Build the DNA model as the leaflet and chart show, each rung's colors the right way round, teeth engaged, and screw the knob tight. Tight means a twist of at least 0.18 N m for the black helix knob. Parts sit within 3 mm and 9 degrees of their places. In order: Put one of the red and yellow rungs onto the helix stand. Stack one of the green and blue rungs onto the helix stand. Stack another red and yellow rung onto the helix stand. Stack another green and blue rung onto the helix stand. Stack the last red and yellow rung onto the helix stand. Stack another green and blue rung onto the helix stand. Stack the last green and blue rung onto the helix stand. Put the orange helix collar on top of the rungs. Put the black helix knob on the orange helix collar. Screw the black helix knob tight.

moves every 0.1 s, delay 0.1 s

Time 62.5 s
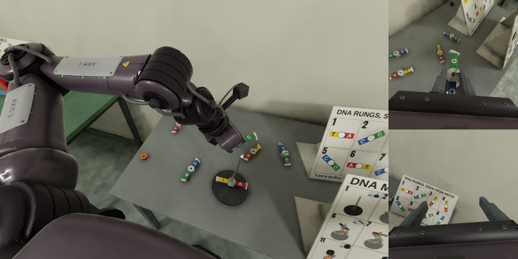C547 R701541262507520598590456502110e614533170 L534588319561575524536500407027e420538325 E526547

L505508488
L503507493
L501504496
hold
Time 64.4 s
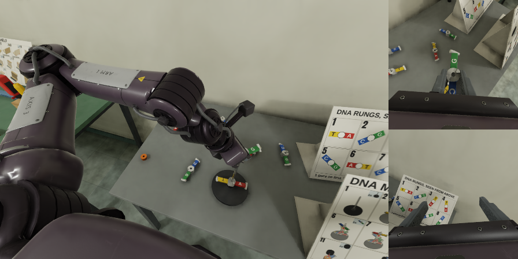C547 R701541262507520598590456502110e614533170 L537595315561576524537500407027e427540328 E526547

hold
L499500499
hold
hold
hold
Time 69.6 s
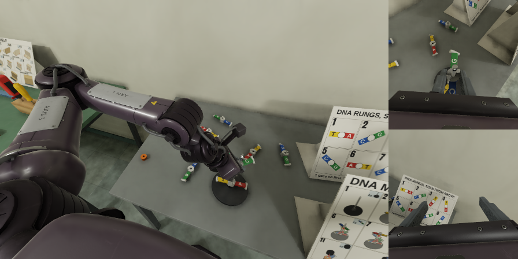C547 R701541262507520598590456502110e614533169 L537611314561575524537500407027e426550328 E526547

L498505499
L498505499
L498505499
L499505499
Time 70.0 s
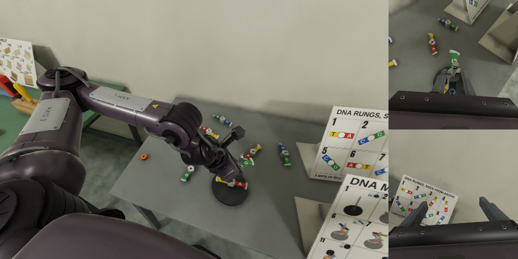C547 R701541262507520598590456502110e614533169 L537614314561575524537500407027e426551328 E526547

L498505499
L498505499
L499505499
L499505499
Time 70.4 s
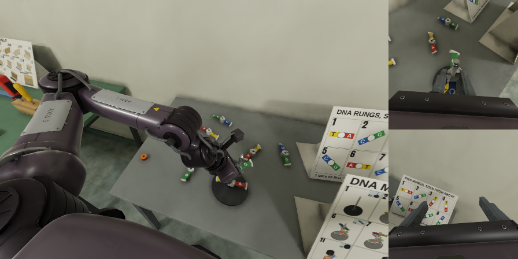C547 R701541262507520598590456502110e614533169 L537616314561575524537500407027e425553328 E526547

L498505499
L498505499
L498505499
L498505499
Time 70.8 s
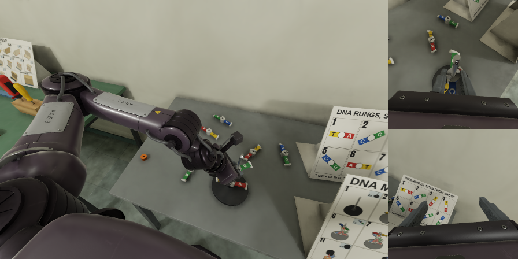C547 R701541262507520598590456502110e614533169 L537619314561575524537500407027e425554328 E526547

L498505499
L498505499e502499500
L498505499
L498505499
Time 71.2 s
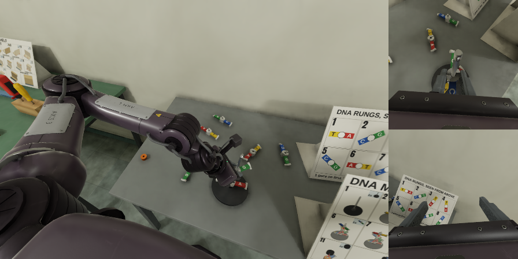C547 R701541262507520598590456502110e614533169 L537621314561575524537500407027e425555328 E526547

L498505499
L498505499
L498505499
L498505499
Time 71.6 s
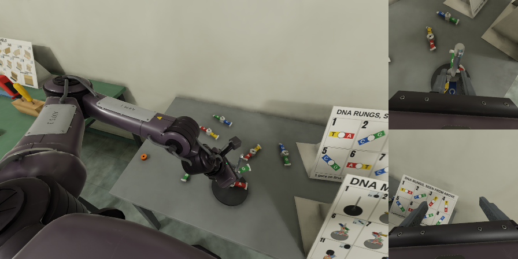C547 R701541262507520598590456502110e614533169 L537623314561575524537500407027e425556328 E526547

L498505499
L498506499
L498506499
L498505499
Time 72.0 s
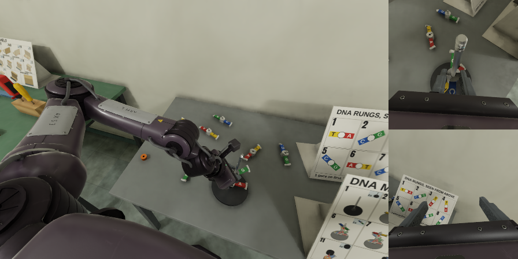C547 R701541262507520598590456502110e614533169 L537626314561575524537500407027e425558328 E526547

L498505499
L498505499
L498505499
L498505499
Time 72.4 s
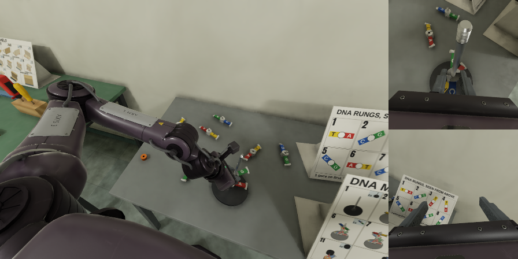C547 R701541262507520598590456502110e614533169 L537629314561575524537500407027e424559327 E526547

L498505499
L498505499
L498505499
L498506499
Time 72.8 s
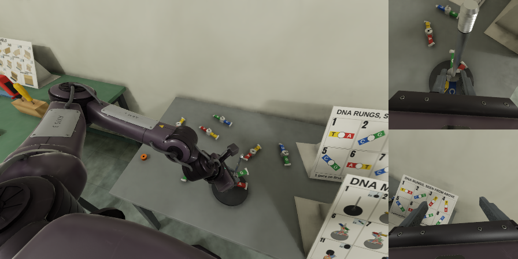C547 R701541262507520598590456502110e614533169 L537631314561575524537500407027e424561327 E526547

L498506499
L499505499
L498505499
L498505499
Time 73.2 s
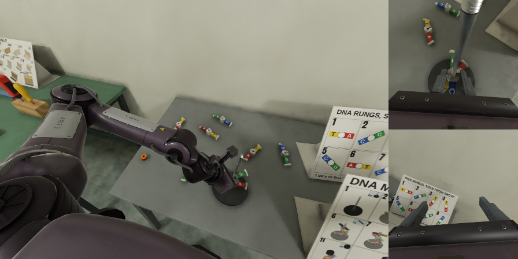C547 R701541262507520598590456502110e614533169 L537634314561575524537500407027e424562327 E526547

L498505499
L498505499
L499503499
L499502499
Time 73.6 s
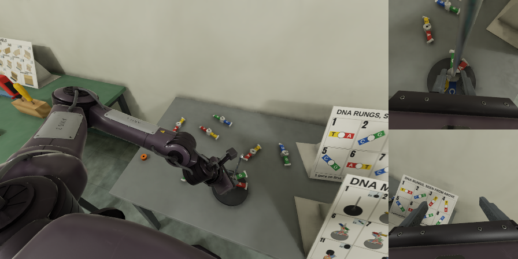C547 R701541262507520598590456502110e614533169 L536636314561575524537500407027e424563327 E526547

hold
L499501499
L499501499
L498501499
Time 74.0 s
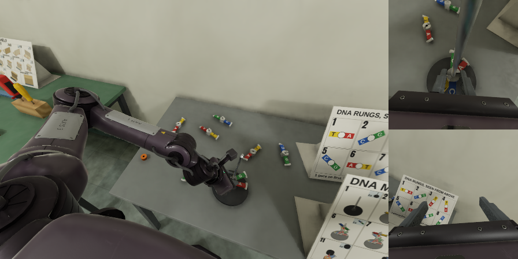C547 R701541262507520598590456502110e614533169 L537637314561575524537500407027e425564327 E526547

L498501499
hold
L498501499
L499501499
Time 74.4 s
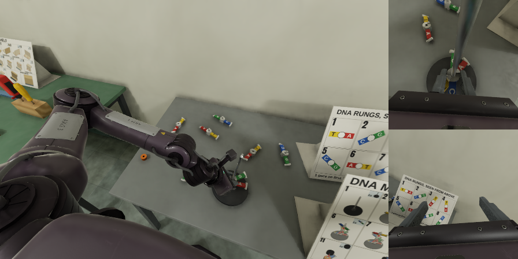C547 R701541262507520598590456502110e614533169 L537637314561575524537500407027e424564327 E526547

L499501499
hold
hold
L499499500
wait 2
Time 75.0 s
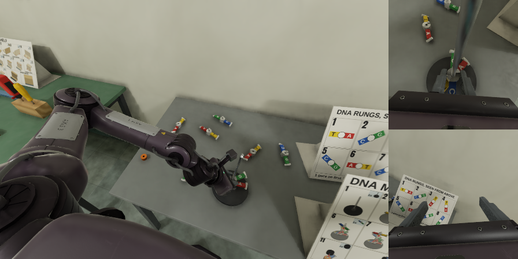C547 R701541262507520598590456502110e614533169 L537637314561575524537500407027e425564327 E526547

hold
L499500500500500500533
hold
hold
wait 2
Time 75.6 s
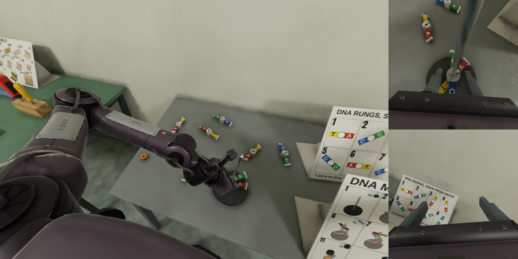C547 R701541262507520598590456502110e614533170 L537638315561575524537500407052e425564327 E526547

hold
L498498499
L494495498
L489489496
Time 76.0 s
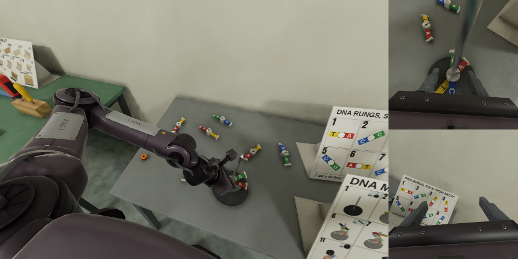C547 R701541262507520598590456502110e614533169 L536637314561575524537500407060e425564327 E526547

L480482492
L475478491
L483486494
hold
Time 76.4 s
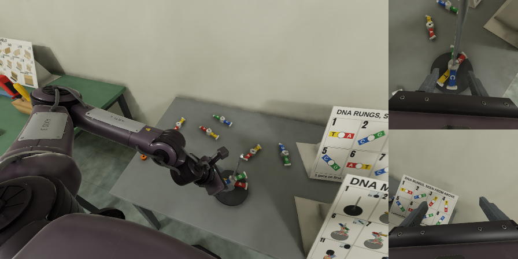C547 R701541262507520598590456502110e614533170 L528630311561575524537500407060e417560324 E526547

L500500500
hold
hold
Le498509498
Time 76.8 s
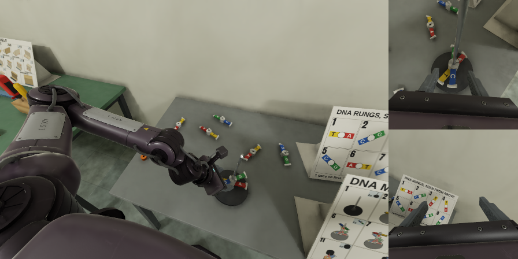C547 R701541262507520598590456502110e614533170 L528630311561575524537500407060e415560323 E526547

Le495518495
Le495521493
Le495521493
Le496522492
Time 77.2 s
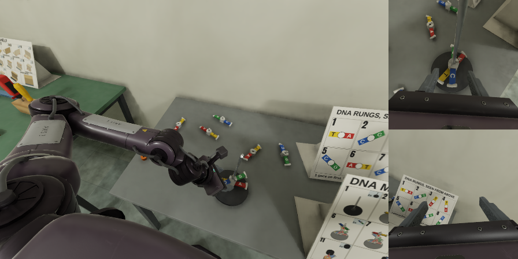C547 R701541262507520598590456502110e614533170 L528630311561575524537500407060e414566321 E526547

Le497521492
Le497521491
Le498521491
Le499521490
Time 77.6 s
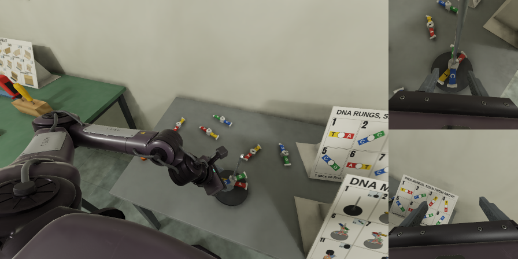C547 R701541262507520598590456502110e614533170 L528630311561575524537500407060e412575317 E526547

Le500522489
Le500522488
Le501523488
Le502524486
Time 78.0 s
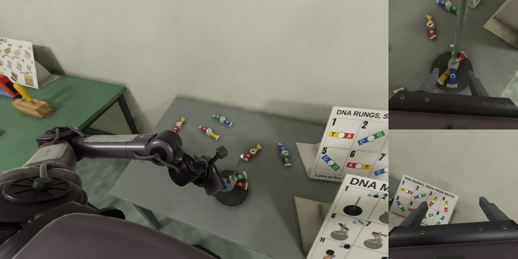C547 R701541262507520598590456502110e614533170 L528630311561575524537500407060e411584312 E526547

Le504525485
Le505525484
Le506525482
Le508526480
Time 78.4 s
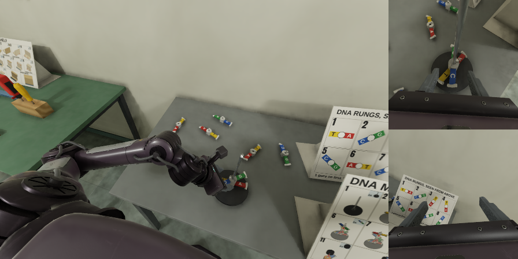C547 R701541262507520598590456502110e614533170 L528630311561575524537500407060e412594305 E526547

Le510527478
Le512527477
L495498501e508519481
L487495503500498500500e498505491
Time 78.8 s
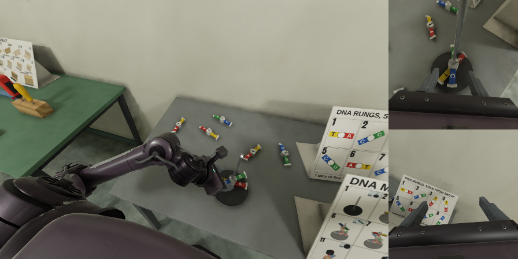C547 R701541262507520598590456502110e614533170 L528630311561575524537499407060e415606296 E526547

L477490506500496500500e485491498
L468486512500494500500
L465487515500493500500
L470492513500494500500e478489487
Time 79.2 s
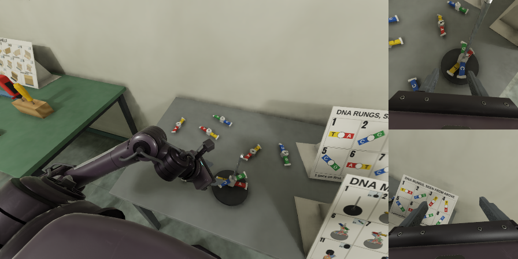C547 R701541262507520598590456502110e614533170 L518625316559575528543500410060e409603293 E526547

L476495512500495500500e503524468
L476498514500494500500e519540457
L471500521500492500500e499513472
L468500530500490500500e473479493
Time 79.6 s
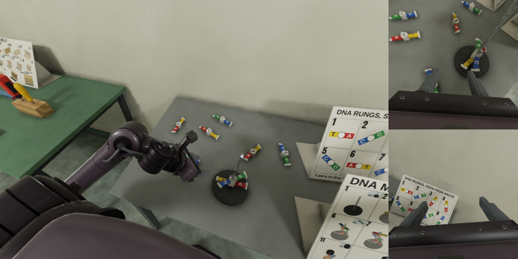C547 R701541262507520598590456502110e614533170 L506623322557575533551499414060e407608281 E526547

L470501536500490500500e467465505
L473501539501490500500e480475504
L478501540501490500500e494490505
L482501540500491500500e502498508
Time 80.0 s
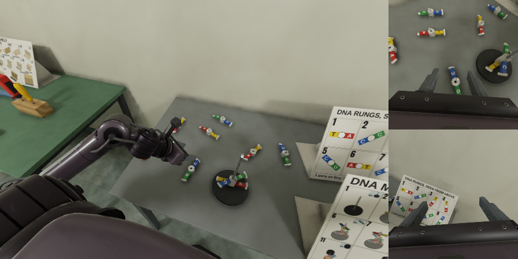C547 R701540263507520598590456502110e615533170 L494623338551575541563500423060e396597279 E526547

L483500542500491500500
L483501542501490500500
L484502542501490500500
L485503542500491500500
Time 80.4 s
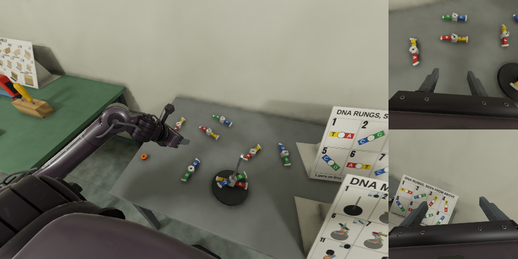C547 R701541262507520598590456502110e615533170 L487624356545575548574500432060e397597283 E526547

L486503543500491500500
L487504543500491500500e512503517
L488507542500492500500e515505515
L490512541500492500500e515506514
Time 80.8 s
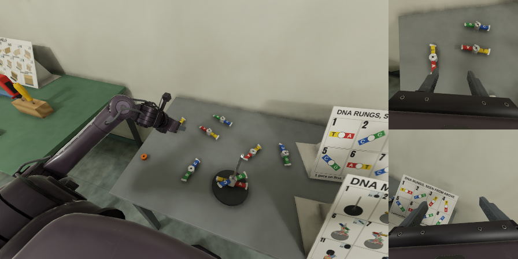C547 R701541262507520598590456502110e615533170 L482626375538576553582499443060e401596290 E526547

L492518538500493500500e516506513
L494522536500493501500
L497521531500495501500
L498518524500496500500
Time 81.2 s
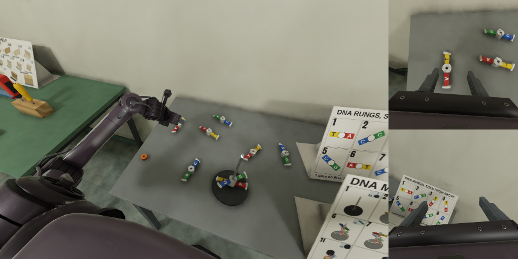C547 R701541262507520598590456502110e615533170 L479634392531577556588500452060e408599296 E526547

L499513517500497500500
L499509512501498500500
L499505506
L499501501500499500500
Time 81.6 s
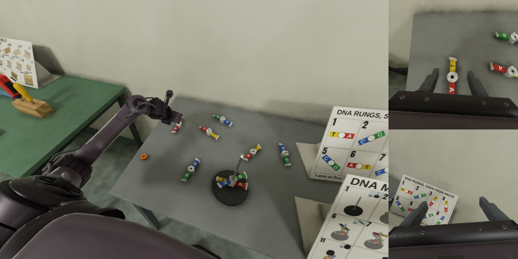C547 R701541262507520598590456502110e614533169 L479640399529577557589500455060e412600299 E526547

hold
hold
L499504500
L499509500
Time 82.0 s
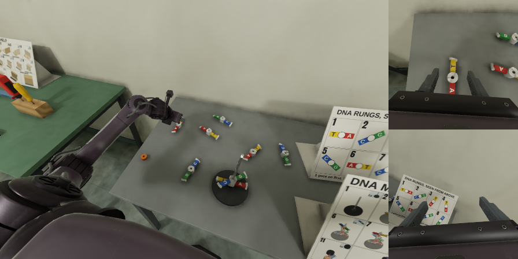C547 R701541262507520598590456502110e614533169 L479640400528577558590500456060e412600300 E526547

L500515500500499499500
L499519500500498500500
L499518500500498500500
L500515499
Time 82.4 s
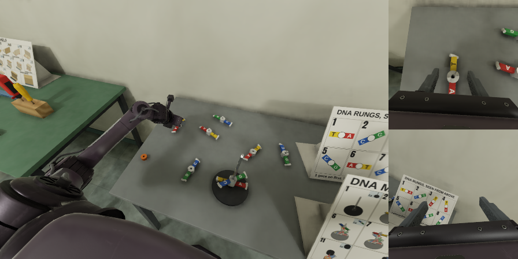C547 R701541262507520598590456502110e614533169 L479647400527577558590500457060e413601299 E526547

L499510499500499500500e504506497
L499507499
hold
L499500500
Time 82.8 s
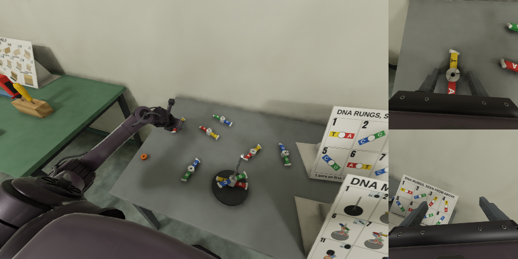C547 R701541262507520598590456502110e614533169 L479652400527577558591500458060e414603297 E526547

hold
L499499500501500500460
L499499500501500500460
L499500499500500500460
hold
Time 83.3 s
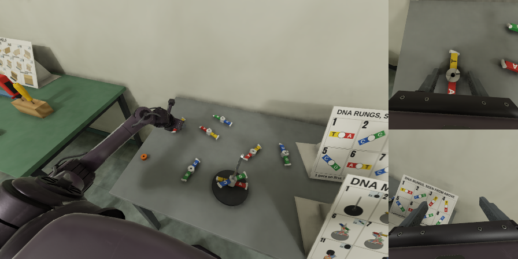C547 R701541262507520598590456502110e614533169 L479651400527576559591500458060e414603297 E526547

L499499500500500499460
L499499500500500499468
hold
hold
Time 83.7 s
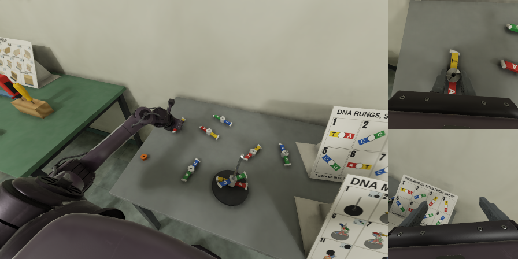C547 R701541262507520598590456502110e614533169 L479651400527576558591499458027e414603297 E526547

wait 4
L498491499
L498480499
L499468500
L500461499
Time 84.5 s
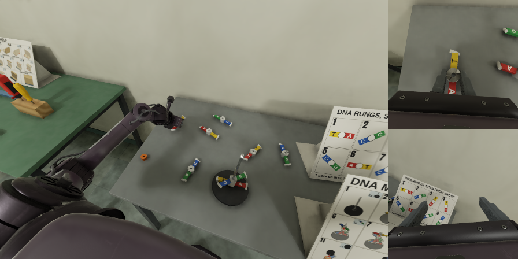C547 R701541262507520598590456502110e614533169 L479646400527576559591500459027e413602298 E526547

L502459494e505496509
L505460488
L509464482
L512467478500501500500
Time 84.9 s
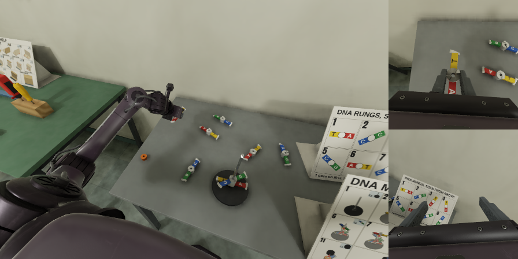C547 R701541262507520598590456502110e614533169 L481628396527576559591500459027e414600301 E526547

L515470474499502500500
L516472472499502500500e503488514
L518474470500502500500e497479516
L518475468500502500500e493472518
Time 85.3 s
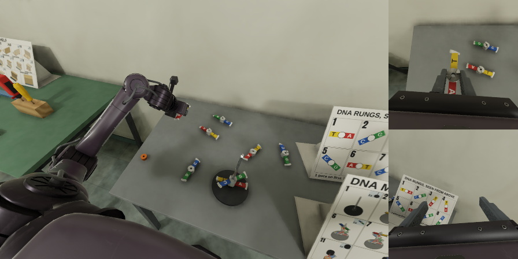C547 R701541262507520598590456502110e614533169 L488615385528576558590500456027e415597305 E526547

L518477467499502500500e489461520
L518479467499502500500e488452521
L517481468499502500500e493451520
L517483469499502500500e498453518
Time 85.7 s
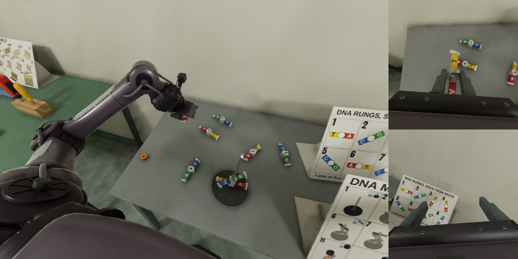C547 R701541262507520598590456502110e614533169 L497606371529576558589500454027e410581313 E526547

L517485469e503454517
L516486468499502499500e506456513
L516486467e511455512
Re501501501 L516485465499502500500e516453512
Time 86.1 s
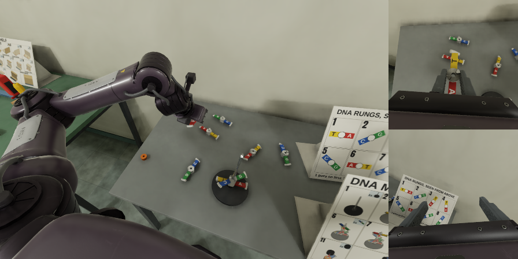C547 R701541262507520598590456502110e614533169 L504599358531576557588500452027e411561320 E526547

L516485464500503500500e521454510
L516486464e523456508
L517487463500502500500e528455506
L517489463500502500500e533455503
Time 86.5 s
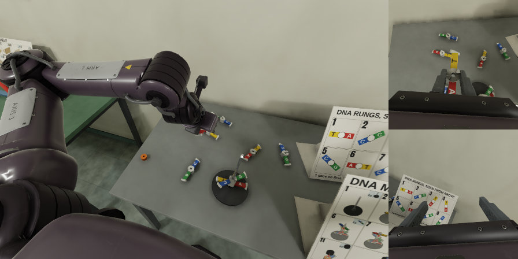C547 R701541262507520598590456502110e614533169 L512593342533576556586499449027e418541324 E526547

L519490463499502500500e538459501
L521492464499502500500e541463499
L524494466e547461494
L527496469500501500500e550460487
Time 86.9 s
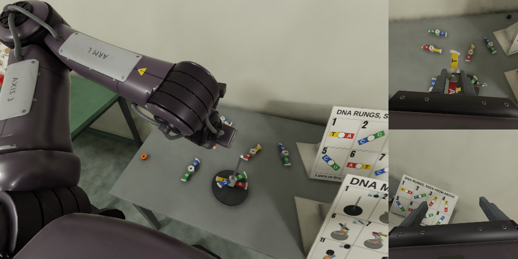C547 R701541262507520598590456502110e614533169 L522589327535576554585499447027e434523325 E526547

L527500474e547466484
L524506480e540476485
L518508487e532485488
L512507491e523491491
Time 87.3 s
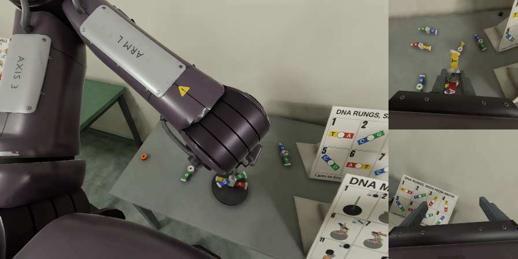C547 R700541262507520598590456502110e614533170 L533591317534577554585500447027e454508319 E526547

L506504495e514495494
L502501498
hold
hold
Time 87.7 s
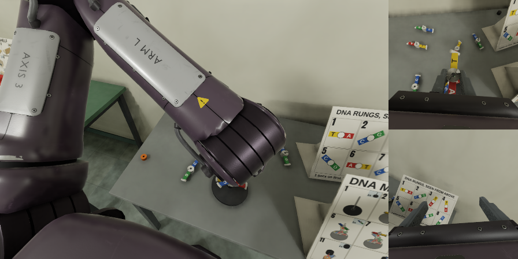C547 R700541263507520598590456502110e614533169 L536593315535577554585499447027e460505316 E526547

hold
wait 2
L498500500e502497497
L498501500e502495495
Le502494494
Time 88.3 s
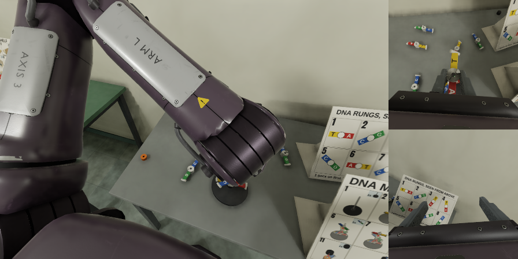C547 R700541262507520598590456502110e614533169 L536593315535576554584499446027e460505315 E526547

L499501499
L499501500e503497496
L499502500
L499502499
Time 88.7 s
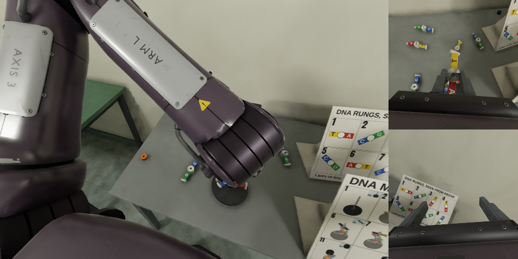C547 R700541263507520598590456502110e614533169 L536593315535576554584500446027e460502314 E526547

L498503499
L498503499
L499504499
L499504500
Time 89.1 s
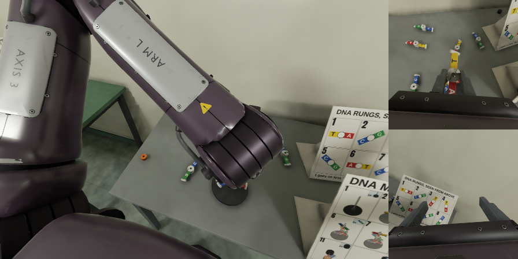C547 R700541262507520598590456502110e614533169 L536595315535577554584499446027e461503314 E526547

L499504500
L498503499
L498501499
hold
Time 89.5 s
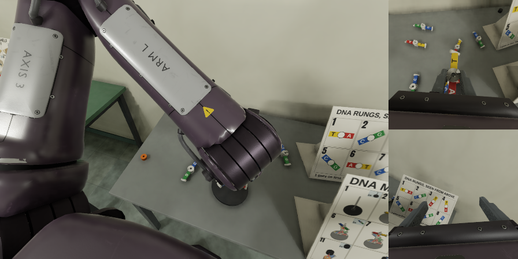C547 R700541262507520598590456502110e614533169 L536597315535577554584499446027e462503314 E526547

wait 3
L499500501
L499501500
L498501500
L498501500
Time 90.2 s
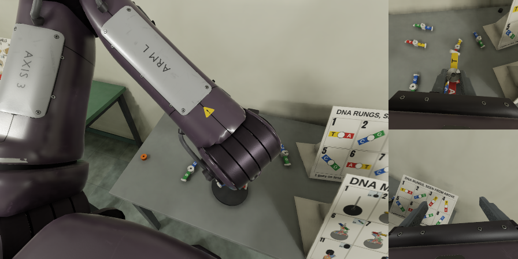C547 R700541262507520598590456502110e614533169 L536597315535577554584499446027e463504314 E526547

L499502499
L499503499
L499504499
L499499500
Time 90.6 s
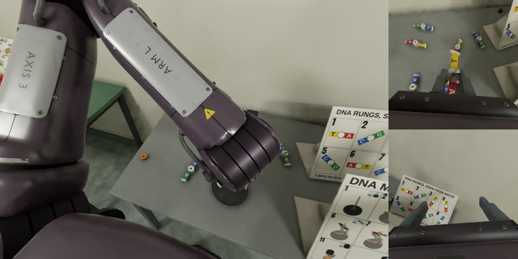C547 R700541263507520598590456502110e614533170 L536598316535576555585499447027e463504315 E526547

hold
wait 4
L498500499
hold
L498499499
